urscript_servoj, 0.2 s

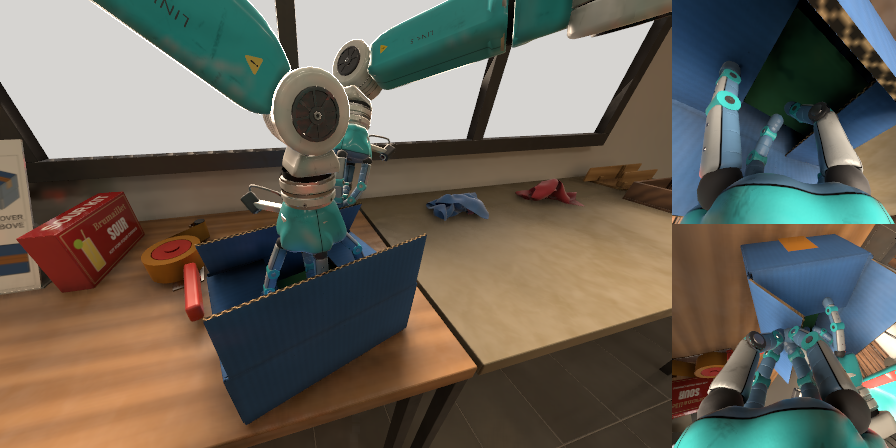R joints 84 34 -88 60 -58 82 69, 502 -129 180, -35 25 -90, -76 49 43, 0, tips 0 -5 123, 5 0 123, 0 5 123, -5 0 123. L joints 105 5 -113 77 -66 52 87, 396 -59 115, 0 0 -100, 100 10 0, 7, tips 0 10 123, 65 0 127, 0 -11 123, -75 0 121. Torso joints 525. Base. Head -16 30. Camera 163 -25 344, 83 -24 -50, -27 -96 0
servoj([1.4587, 0.5906, -1.5355, 1.0482, -1.0123, 1.4311, 1.2116]) # right
rq_move(255) # right
set_thumb([0.000, -0.005, 0.123]) # right
set_index([0.005, 0.000, 0.123]) # right
set_middle([0.000, 0.005, 0.123]) # right
set_ring([-0.005, 0.000, 0.123]) # right
servoj([1.8282, 0.0823, -1.9768, 1.3428, -1.1535, 0.8989, 1.5142]) # left
rq_move(240) # left
set_thumb([0.000, 0.010, 0.123]) # left
set_index([0.065, 0.000, 0.127]) # left
set_middle([0.000, -0.011, 0.123]) # left
set_ring([-0.075, 0.000, 0.121]) # left
set_torso([0.525])
set_base([0.000, 0.000, 0.0000])
set_head([-0.2774, 0.5243])

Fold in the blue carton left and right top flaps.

servoj([1.4553, 0.5929, -1.5364, 1.0558, -1.0130, 1.4263, 1.2141]) # right
set_thumb([0.000, 0.027, 0.096]) # right
set_index([-0.035, 0.000, 0.080]) # right
set_middle([0.000, -0.035, 0.080]) # right
set_ring([0.035, 0.000, 0.080]) # right
servoj([1.8505, 0.0994, -1.9629, 1.3586, -1.1411, 0.9150, 1.5141]) # left
rq_move(241) # left
set_index([0.062, 0.000, 0.128]) # left
set_ring([-0.070, 0.000, 0.125]) # left
set_base([0.000, 0.000, -0.0001])
